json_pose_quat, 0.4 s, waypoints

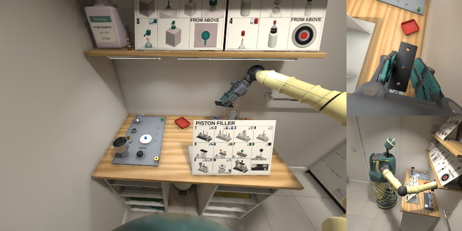R 840 -340 232, 4 52 -86, 100 -6 0, 45. Base. Camera 137 0 642, 79 2 -61, 3 -100 0
{"arm": {"position": [0.840, -0.340, 0.232], "rotation": [0.182, -0.702, -0.659, -0.197], "gripper": 0.045}, "base": [0.000, 0.000, 0.000]}

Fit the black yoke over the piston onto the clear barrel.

{"arm": {"position": [0.848, -0.435, 0.234], "rotation": [0.141, -0.713, -0.670, -0.153], "gripper": 0.035}}
